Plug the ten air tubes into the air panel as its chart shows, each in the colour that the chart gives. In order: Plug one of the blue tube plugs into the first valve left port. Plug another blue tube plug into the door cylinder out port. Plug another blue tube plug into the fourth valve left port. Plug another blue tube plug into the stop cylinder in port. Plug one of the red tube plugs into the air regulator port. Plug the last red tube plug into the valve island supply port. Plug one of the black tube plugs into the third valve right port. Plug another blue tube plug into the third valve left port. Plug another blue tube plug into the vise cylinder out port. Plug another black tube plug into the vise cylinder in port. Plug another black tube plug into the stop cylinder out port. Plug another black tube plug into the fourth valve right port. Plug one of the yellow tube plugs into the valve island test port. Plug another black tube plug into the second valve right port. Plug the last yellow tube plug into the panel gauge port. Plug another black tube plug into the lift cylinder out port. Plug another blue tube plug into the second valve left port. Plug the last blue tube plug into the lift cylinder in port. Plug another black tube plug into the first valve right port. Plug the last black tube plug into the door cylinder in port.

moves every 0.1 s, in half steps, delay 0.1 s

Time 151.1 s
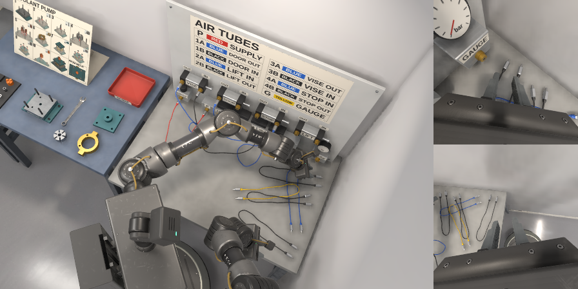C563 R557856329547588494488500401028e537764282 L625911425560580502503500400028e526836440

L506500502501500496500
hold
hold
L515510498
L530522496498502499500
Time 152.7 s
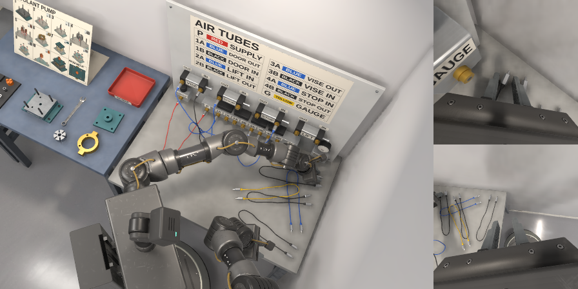C563 R557856329547588494488500401028e537764282 L635921425562579501501500400021e532847428

hold
hold
hold
L496494499
L492484500500498500500
L480466503498492499500
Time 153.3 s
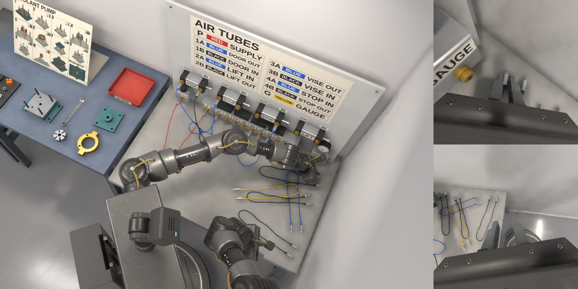C563 R557856329547588494488500401028e537764282 L634920425562579501502500400013e531846430

L467450507495486496500e475452551
L455432512493480496500e466436559
L444420515491478495500
L439414516491480495500
L435414516493484496500
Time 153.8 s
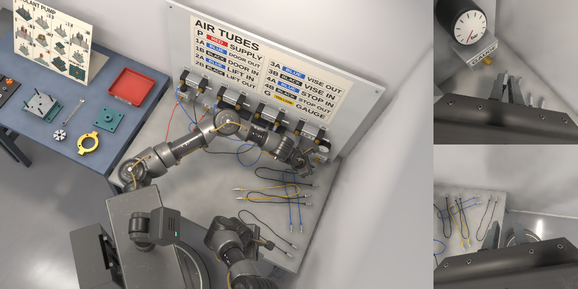C563 R557856329547588494488500401028e537764282 L622902428564576507518494402013e522831445

L435414516493490496500
L432412513493496496500
L424418509493504496500
L419426506493510496500
L413432504491518495500
